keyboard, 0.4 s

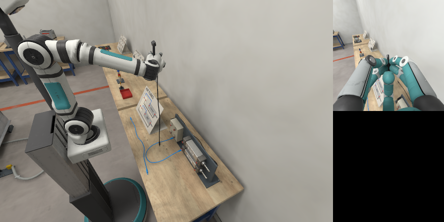R -54 349 866, 6 20 98, 58 79 -19, 15, tips 0 -16 146, 16 -5 147, 8 7 142, 12 -17 93, -8 -4 141. Base. Camera 1090, 0 65 76, 100 -1 0

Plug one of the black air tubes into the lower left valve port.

> d67 r11 s66 i2 e10 x15
